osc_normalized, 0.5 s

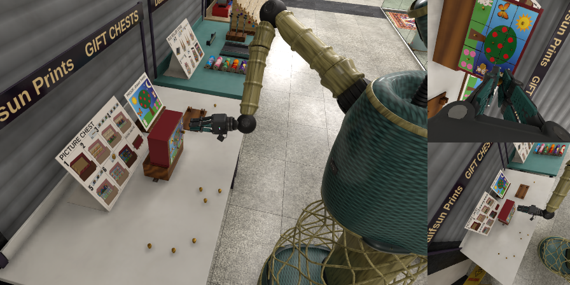R 672 -355 204, 98 -12 -17, 18 5 98, 9. Base. Camera 621 647 987, -3 -75 -66, -100 0 5

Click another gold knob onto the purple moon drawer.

[0.087, 0.017, -0.004, 0.062, -0.237, -0.154, 1.00, 0.000, 0.000, 0.000]
